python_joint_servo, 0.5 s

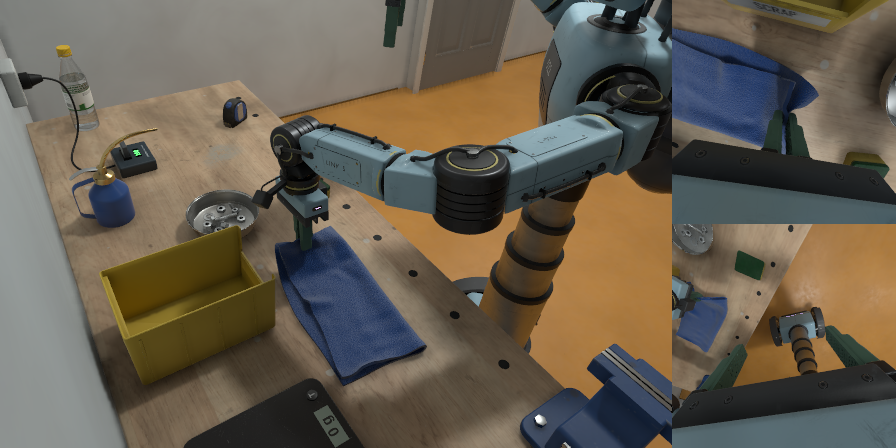R joints 126 1 -97 68 -54 98 -113, 420 47 1253, 0 0 -100, 0 -100 0, 110. L joints 86 48 -96 78 88 -87 75, 512 350 947, -7 7 -100, 70 -71 -10, 7. Torso joints 320. Camera 331 1015 1582, 14 -75 -65, -97 -22 5
right.servo_j([2.196, 0.010, -1.694, 1.182, -0.949, 1.706, -1.966])
right.gripper.move(0.110)
left.servo_j([1.506, 0.839, -1.669, 1.361, 1.536, -1.512, 1.303])
left.gripper.move(0.007)
torso.move(0.320)

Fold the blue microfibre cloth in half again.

left.servo_j([1.543, 1.208, -1.562, 1.654, 1.598, -1.426, 1.185])
